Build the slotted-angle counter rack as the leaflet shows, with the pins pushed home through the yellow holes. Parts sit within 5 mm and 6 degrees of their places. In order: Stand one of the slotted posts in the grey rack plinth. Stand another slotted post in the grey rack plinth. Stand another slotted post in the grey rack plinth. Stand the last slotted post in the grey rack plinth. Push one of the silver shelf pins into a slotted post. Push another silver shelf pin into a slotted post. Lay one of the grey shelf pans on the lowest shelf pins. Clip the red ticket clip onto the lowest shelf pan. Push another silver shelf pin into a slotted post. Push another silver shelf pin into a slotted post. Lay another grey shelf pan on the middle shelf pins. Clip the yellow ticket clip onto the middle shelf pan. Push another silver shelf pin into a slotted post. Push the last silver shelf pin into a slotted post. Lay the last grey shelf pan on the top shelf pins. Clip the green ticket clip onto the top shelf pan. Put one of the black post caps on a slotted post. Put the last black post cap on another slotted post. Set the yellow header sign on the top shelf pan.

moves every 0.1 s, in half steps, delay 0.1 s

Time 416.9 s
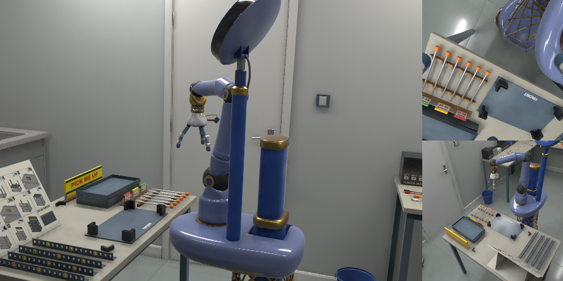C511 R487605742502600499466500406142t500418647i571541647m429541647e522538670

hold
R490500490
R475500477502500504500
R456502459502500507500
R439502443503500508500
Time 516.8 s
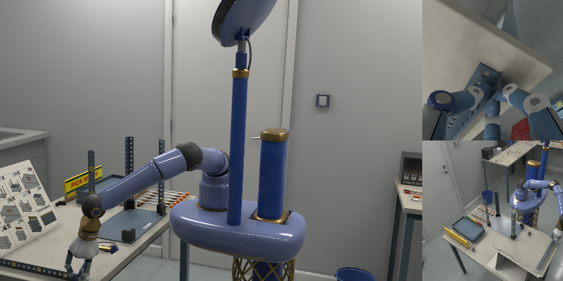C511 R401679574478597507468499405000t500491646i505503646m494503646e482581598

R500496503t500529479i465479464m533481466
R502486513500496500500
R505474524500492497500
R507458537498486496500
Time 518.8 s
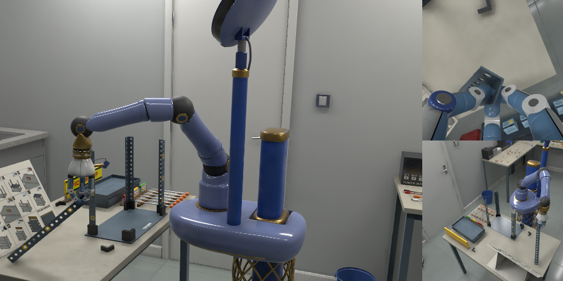C511 R393623612501600500518500402000t500491646i503503646m494503646e472548626

R494424497501500490500
R494422500501500490500e470514505
R494422500502500489500
R493424496502500489500
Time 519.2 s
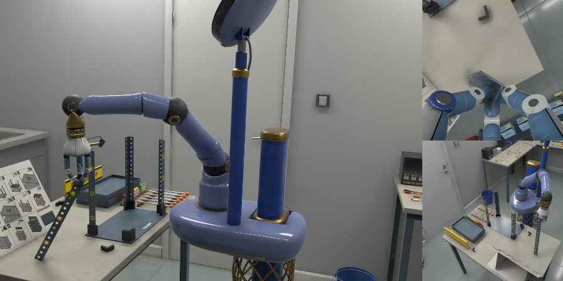C511 R393608612508600501518500402000t500491646i503503646m494503646e468549627

R491426497501500490500
R494442500500500492500
R497460500500500492500
R499478499
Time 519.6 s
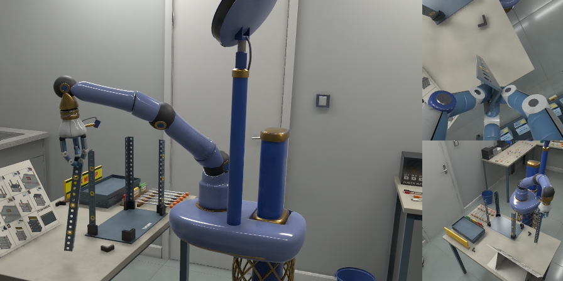C511 R392593612515599503518500402000t500491646i503503646m494502646e457554632

hold
hold
hold
hold
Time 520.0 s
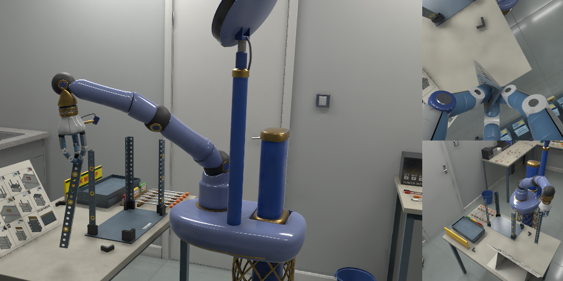C511 R392592612517599503518500402000t500491646i503503646m494502646e453557634

hold
R509494508500504500500
R518490519501506499500
R529486530500510497500
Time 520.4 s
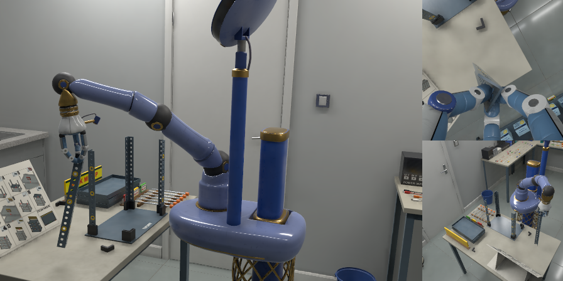C511 R393591613517598502516500401000t500491646i503503646m494502646e454556634

R534484537500514494500
R537482540501514493500
R537482540503514494500
R538484541501514496500
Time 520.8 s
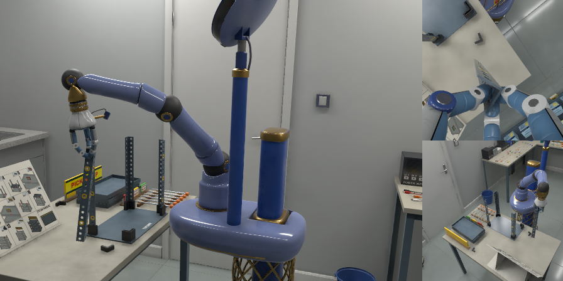C511 R401588622522598500504499400000t500491646i503503646m494502646e465546634

R538484541500512494500
R535482541501512493500
R534484540503514494500
R537488540503516494500
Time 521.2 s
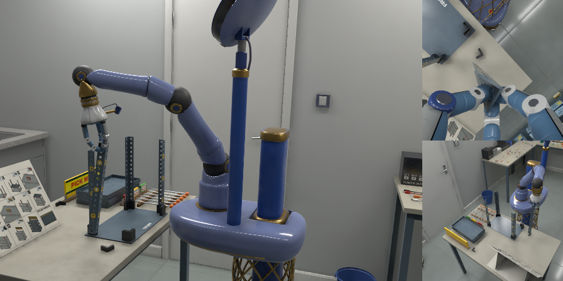C511 R409585630525597498495499400000t500491646i503503646m494502646e471541637

R540490543501516496500e535470524
R540494543501516496500e538468527
R540498543501516496500
R540500540501518496500
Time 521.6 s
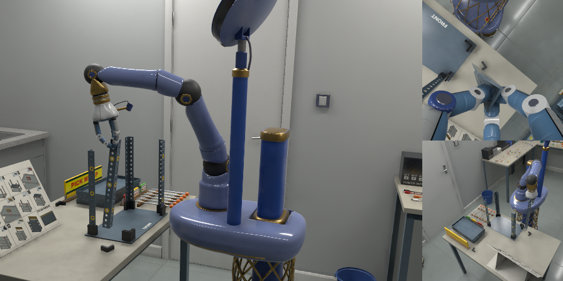C511 R417584639527596495483500401000t500491646i503503646m494502646e479534642

R538500541500518497500
R535504541500516497500
R534512540500514497500
R525516529500508497500
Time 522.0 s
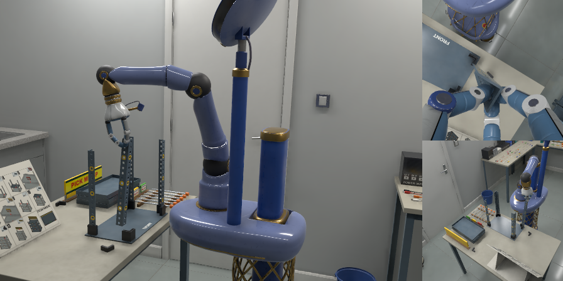C511 R426585647529595491470499405000t500491646i503503646m494502646e487529648

R516516521501504499500
R505508510501502499500
hold
R500498500
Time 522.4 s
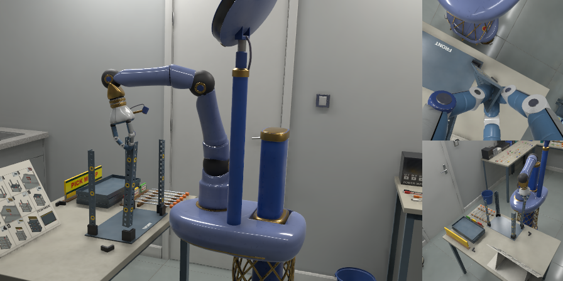C511 R428588651529595490467500406000t500491646i503503646m494502646e490527652

hold
hold
hold
hold
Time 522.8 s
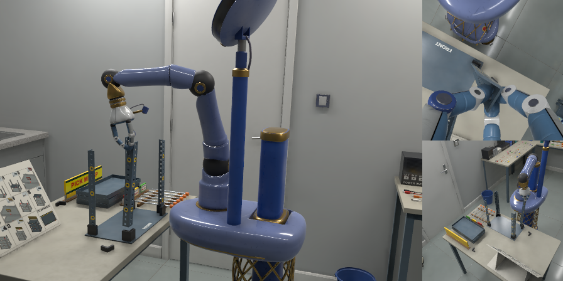C511 R428588651529595490467500406000t500491646i503503646m494502646e490527652

hold
hold
hold
hold
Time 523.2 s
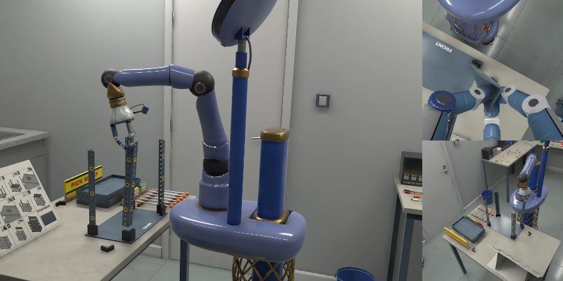C511 R428588651529595490467500406000t500491646i503503646m494502646e490527652

hold
R501500501500498500500
R501502501499496499500
R501504501499494499500
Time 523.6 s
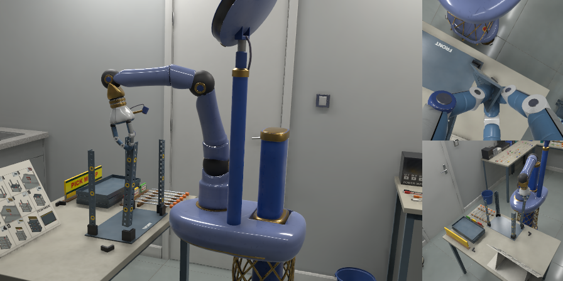C511 R429588651530595490468500405000t500491646i503503646m494502646e490527652

R501504501499494499500
R503502500499494499500
R503502500499494499500
R503504500499496499500
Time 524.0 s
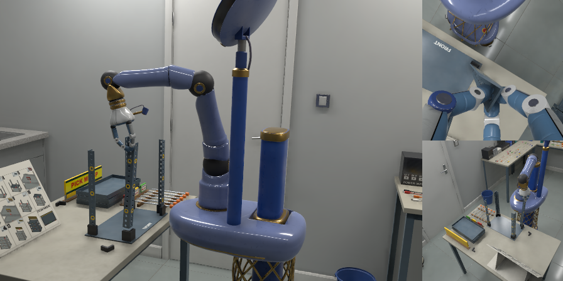C511 R429589651531594490473499404000t500491646i503503646m494502646e490527652

R501502501499496499500
R501502501
hold
hold
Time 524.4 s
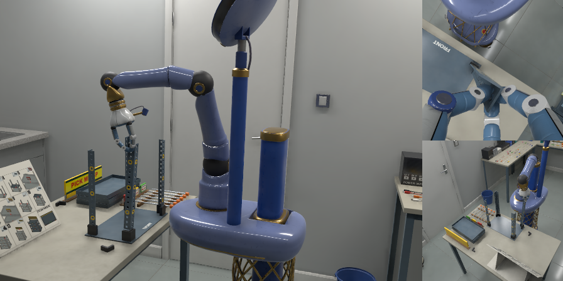C511 R429590651532594490475498403000t500491646i503503646m494502646e490527652

hold
R500498500
hold
hold
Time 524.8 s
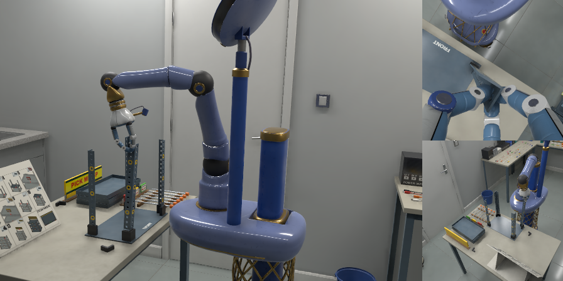C511 R429590651532594490475498403000t500491646i503503646m494502646e490527652

hold
hold
hold
hold
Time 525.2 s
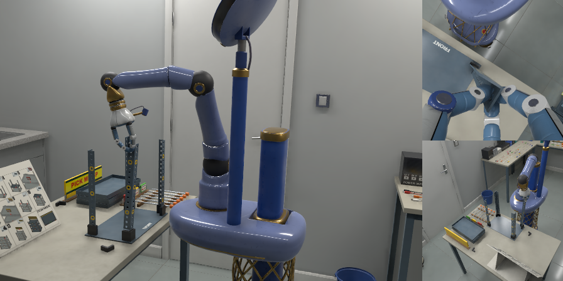C511 R429590651532594490475498403000t500491646i503503646m494502646e490527652

hold
hold
hold
hold
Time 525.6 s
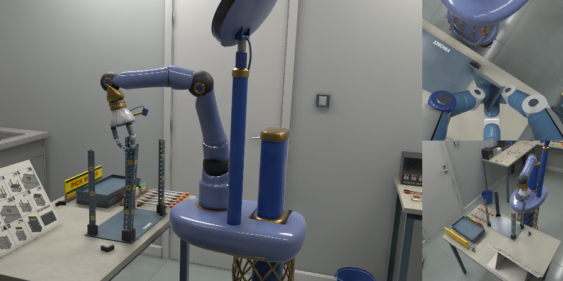C511 R429590651532594490475498403000t500491646i503503646m494502646e490527652

hold
hold
hold
hold
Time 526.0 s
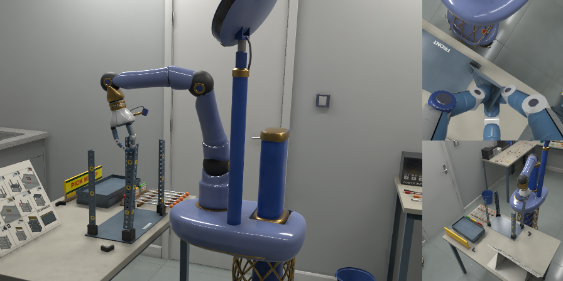C511 R429590651532594490475498403000t500491646i503503646m494502646e490527652

R501498499
hold
R501498499
R500498497
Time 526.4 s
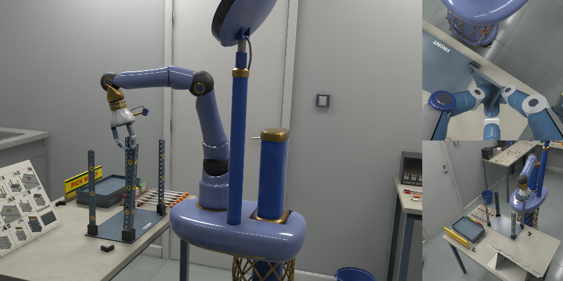C511 R430590651532594490475498403000t500491646i503503646m494502646e490527652

R501500496
R503500497
hold
hold
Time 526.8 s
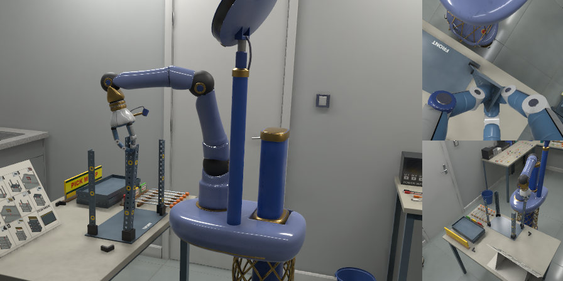C511 R430590650532594490475498403000t500491646i503503646m494502646e490527652

hold
hold
hold
hold
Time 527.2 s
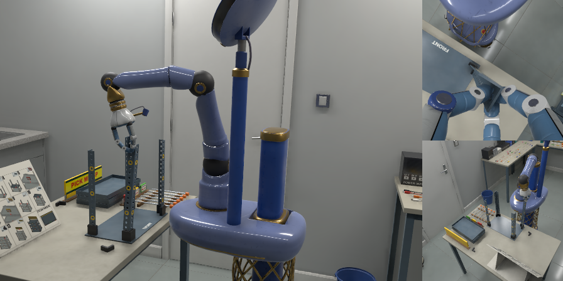C511 R430590650532594490475498403000t500491646i503503646m494502646e490527652

hold
hold
hold
hold
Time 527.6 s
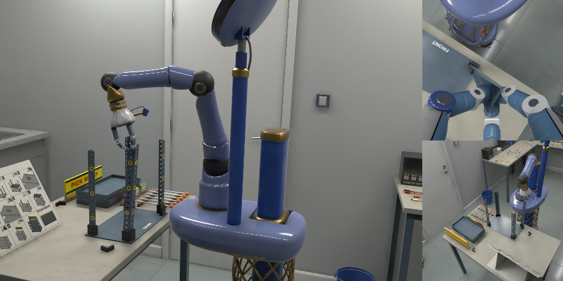C511 R430590650532594490475498403000t500491646i503503646m494502646e490527652

hold
hold
R503498500
R504498498
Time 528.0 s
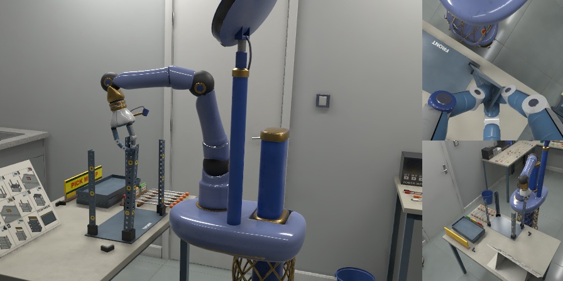C511 R430590650532594490475498403000t500491646i503503646m494502646e490527652

hold
hold
R500500500
R500502500
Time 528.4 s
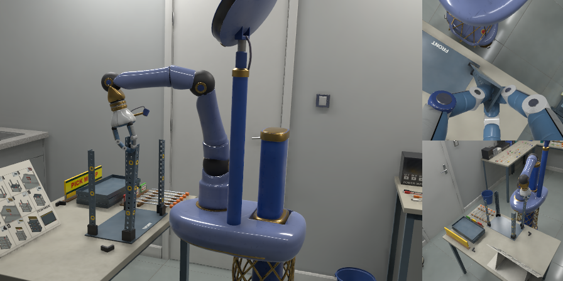C511 R430590650532594490475498403000t500491646i503503646m494502646e491527652

R500504500
R500506500
R500506500
R501506501
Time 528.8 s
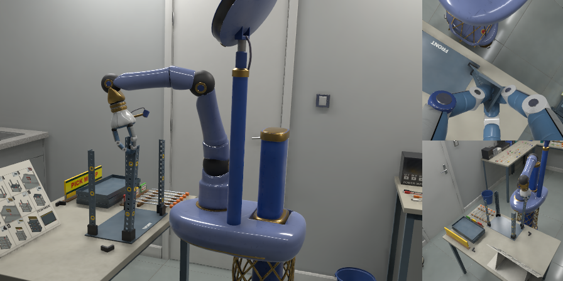C511 R430591650532594490475498403000t500491646i503503646m494502646e491527652

hold
hold
hold
R497500500
R493500502
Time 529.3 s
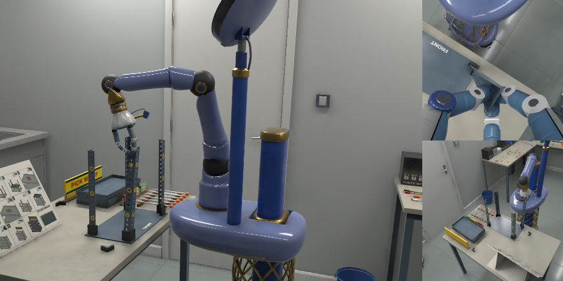C511 R430592650532594490475498403000t500491646i503503646m494502646e491527652

R490502505
R489504506
R487504505
R486504503500498500500
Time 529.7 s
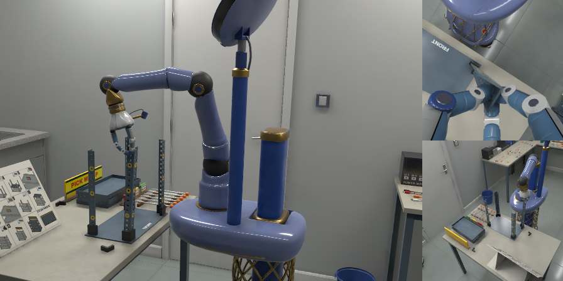C511 R428593651532594490475498403000t500491646i503503646m494502646e488528650

R487504505
R490506505
R492508503
R492508503
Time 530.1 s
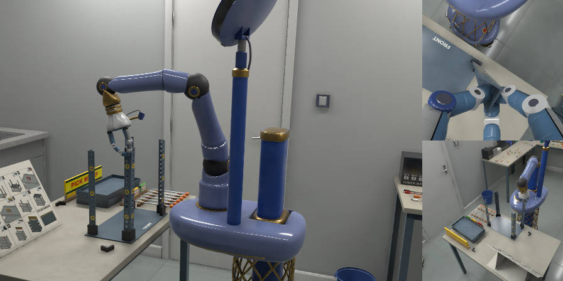C511 R426594652533594490476498403000t500491646i503503646m494502646e485529648

R493510502
R496512502
R499512501
R501512501
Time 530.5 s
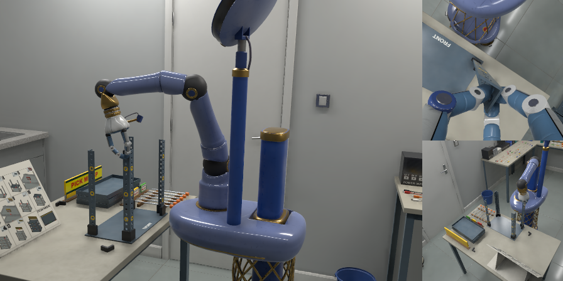C511 R424597652533594490476498403000t500491646i503503646m494502646e483531647

R500510500
R500506500
hold
hold
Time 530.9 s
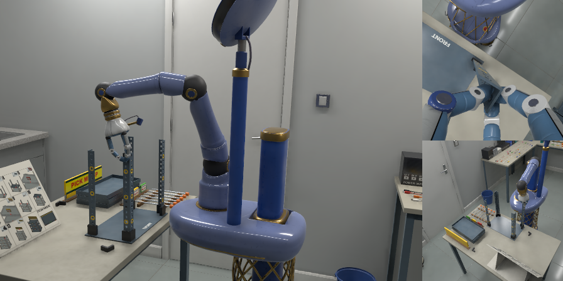C511 R424599652533594490476498403000t500491646i503503646m494502646e483531646

hold
R500500500
R500504500
R500506500
R500506500
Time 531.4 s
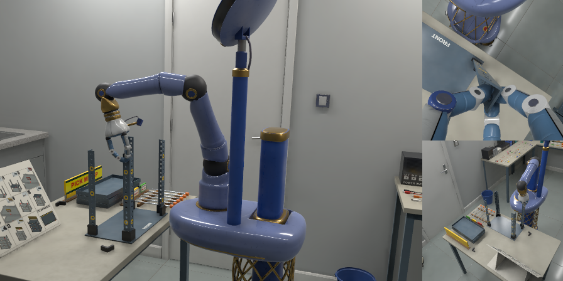C511 R424600652533594490476498403000t500491646i503503646m494502646e483531646

R500506500
R500504500
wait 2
R500502500t500515491i481488485m520489485
R501500501t500501500i499500500m501500500
Rt500499500i501500500m499500500
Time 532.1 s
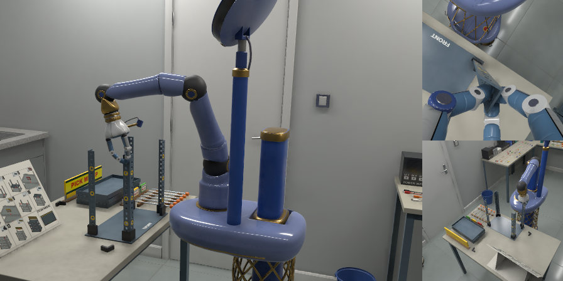C511 R424601652533594490476498403000t500491646i503503646m493503646e483531646

R500500500t500499500i501501500m499500500
Rt500499499i501500499m499500499
Rt500498499i502500499m499500499
Rt500491500i510504500m493504500
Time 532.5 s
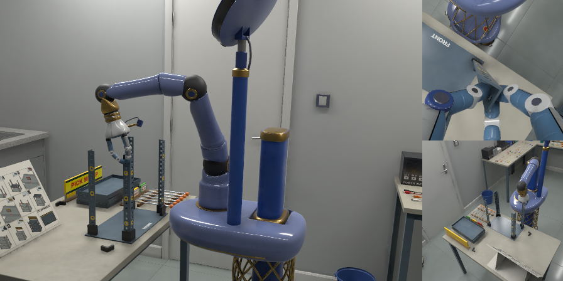C511 R425601652533594490476498403004t500488646i506505646m491504646e483531646

Rt500489500m493505500
Rt500493500i509504500
Rt500499500i505502500
Rt500503500
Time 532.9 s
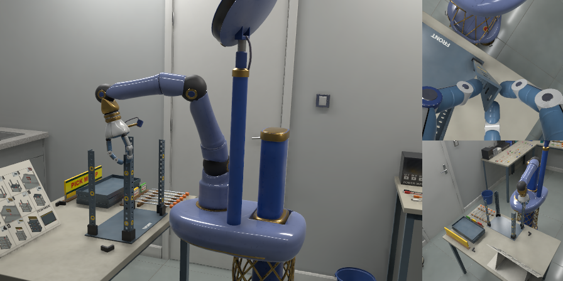C511 R425601652533594490476498403021t500478646i515509646m485508646e483531646

Rm499501500
hold
R500498500
R500490500
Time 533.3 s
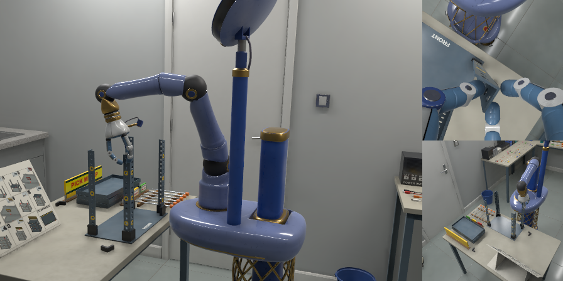C511 R425601652533594490476498403022t500481646i517509646m484509646e483531646

R500480500
R500468503e502496513
R500458503e500496514
R499454501e499498510
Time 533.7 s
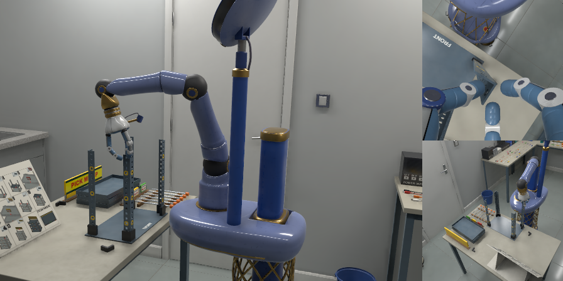C511 R424594652532594490476498403022t500481646i517509646m484510646e484530648

R499458499e497498506
R499466499
R499476501
R499488501
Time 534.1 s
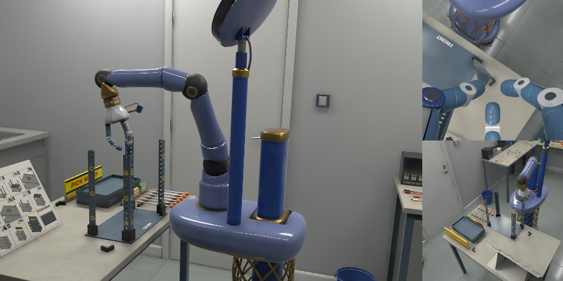C511 R424586652532594490476498403022t500481646i517509646m484510646e484530649

R500496500
hold
hold
hold
B496499500
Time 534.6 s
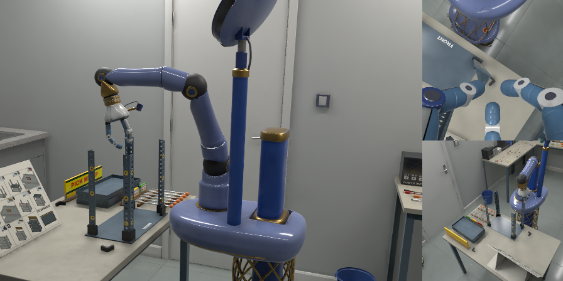C511 R424586652532594490476498403022t500481646i517509646m484510646e484530649

B488497500
B480495500
B473494500
B465492500
